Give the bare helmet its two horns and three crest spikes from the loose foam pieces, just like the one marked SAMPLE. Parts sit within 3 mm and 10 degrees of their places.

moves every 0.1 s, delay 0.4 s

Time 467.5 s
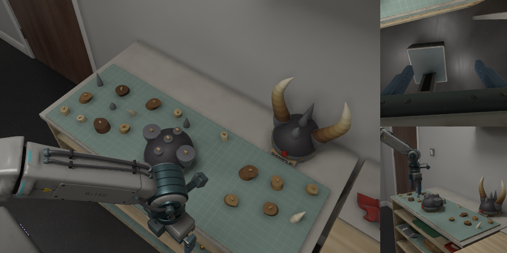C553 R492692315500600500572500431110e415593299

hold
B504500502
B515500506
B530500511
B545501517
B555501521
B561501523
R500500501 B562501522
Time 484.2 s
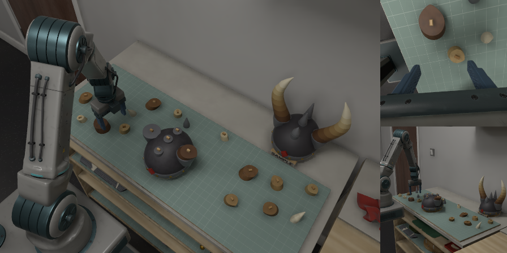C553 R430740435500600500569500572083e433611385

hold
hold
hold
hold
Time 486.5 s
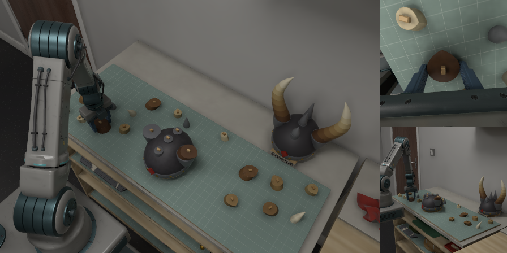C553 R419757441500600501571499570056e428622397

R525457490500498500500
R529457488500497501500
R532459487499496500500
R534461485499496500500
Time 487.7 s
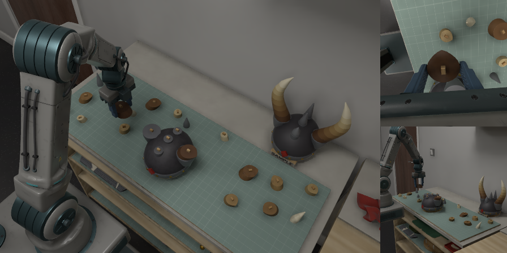C553 R451718428500600501563500577056e441599362

R505509497500499499500
hold
R500500500
hold
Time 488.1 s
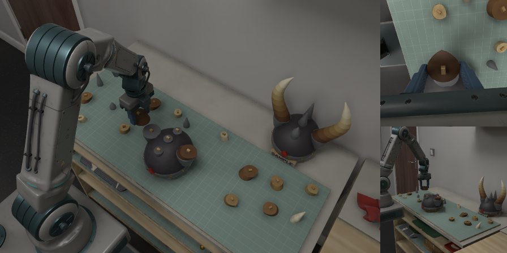C553 R463723422499600500560500580056e447601363

hold
R502500499
R504500497
R505501496
R505501496e498499500
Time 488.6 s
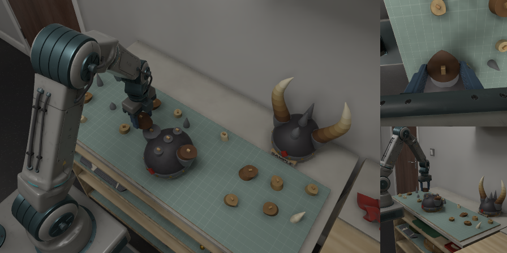C553 R464724422500600500560500580056e447601363

R504501496
R504500496
R505501496
R505501496
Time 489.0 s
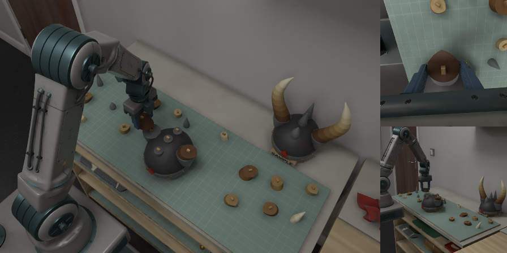C553 R465724421500600500560500580056e447601363

R504501496
R504501496
R505501496
R505502497
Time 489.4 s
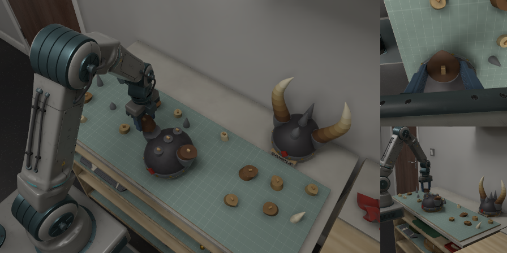C553 R467725419500600500560500580056e447601362

R504503497
R503503498
R501504499
R501505500
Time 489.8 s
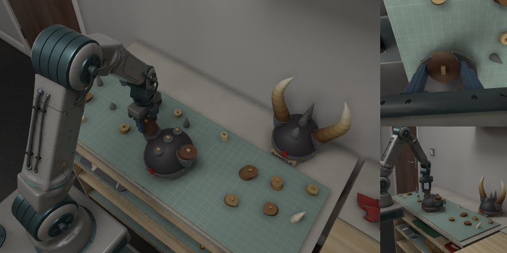C553 R469725418500600500560500580056e448601362

R500506500
R500505500
R500505499
R500506500
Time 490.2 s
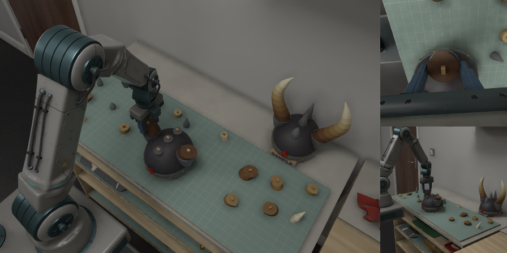C553 R470727417500600500560500580056e449602363

R500506500
R500500500
hold
hold
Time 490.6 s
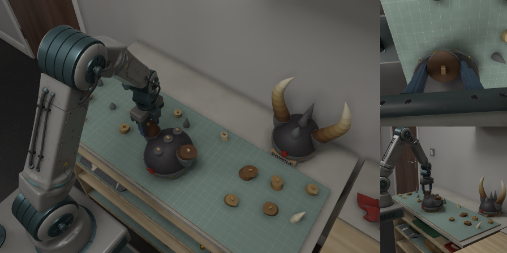C553 R470729417500600500560500580056e450603364

hold
hold
hold
R500500500500500500515
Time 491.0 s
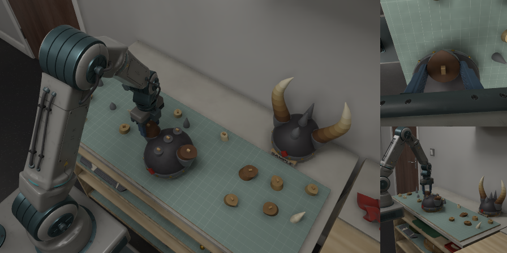C553 R470729417500600500560500580056e450603364

hold
hold
R500492503
R499482509
R498476523500498499500
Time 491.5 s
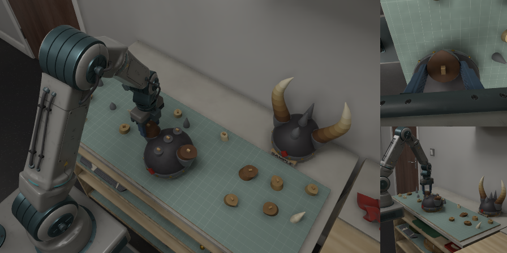C553 R470729417500600500560500580071e450603364

R497478539500495500500
R497488551500491500500
R498501556500487500507
R497515555500485500500
